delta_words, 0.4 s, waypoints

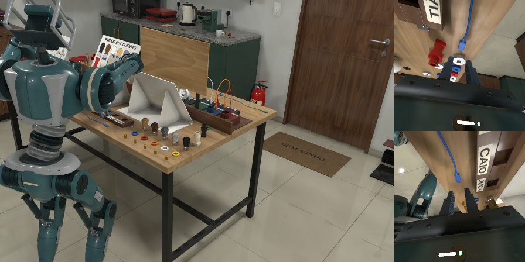R -447 808 1776, 37 87 -33, 67 0 74, 25. L -699 807 2002, -37 87 33, -67 0 -74, 29. Base. Camera 872, 2 44 90, 100 -4 0

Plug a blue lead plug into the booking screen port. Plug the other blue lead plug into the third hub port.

R right 2 down 49 near 1 tipnear 5 ccw 1 tipright 6 L right 3 down 50 near 3 tipaway 5 ccw 1 tipleft 5 B500500500
